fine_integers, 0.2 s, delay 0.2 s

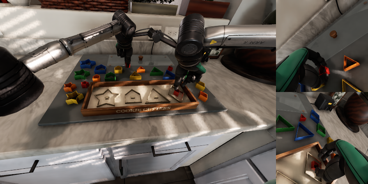R 449 -228 71, 1 0 -100, 52 -85 0, 27, tips 15 26 124, 24 68 126, 6 68 125, -10 40 66, -21 39 59. L 669 -42 58, 0 0 -100, -100 6 0, 18, tips 16 -31 124, 24 -64 125, 6 -64 125, -10 -42 56, -22 -42 51. Base. Head -11 31. Camera 164 10 316, 72 -17 -67, -18 -98 6
44919,-22787,7070,30214,8521,79,2749,1506,2564,12416,2409,6834,12568,648,6791,12515,-977,4018,6622,-2100,3938,5920,66910,-4186,5788,-21542,22821,-49,1760,1553,-3138,12392,2413,-6400,12500,637,-6395,12487,-998,-4212,5594,-2187,-4190,5090,0,0,0,-1852,5497

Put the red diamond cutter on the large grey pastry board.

44990,-22593,4332,29980,9206,123,2191,1506,2864,12416,2409,6334,12568,648,6391,12515,-981,4020,6638,-2074,3940,5922,66813,-4183,3218,-21542,22823,-36,284,1679,-4387,12060,2278,-5815,12381,623,-5793,12262,-1048,-4164,5656,-2117,-4109,5152,-4,-1,-1,-1836,5492
